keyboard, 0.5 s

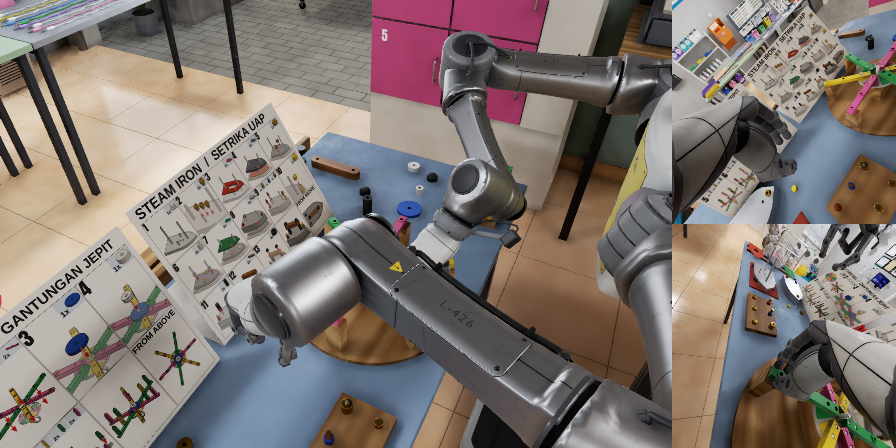R 125 701 585, -4 100 -3, -84 -5 -54, 10, tips 16 35 134, 26 61 135, 7 61 135, -11 47 60. L -91 559 412, 0 100 0, 61 0 -79, 32, tips 15 -27 134, 25 -75 135, 7 -75 135, -11 -44 71. Base. Camera 804, -1 66 76, 100 2 0

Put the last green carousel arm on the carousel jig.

R> f3 x10 thumb -1 0 0 index 1 1 1 L> x1
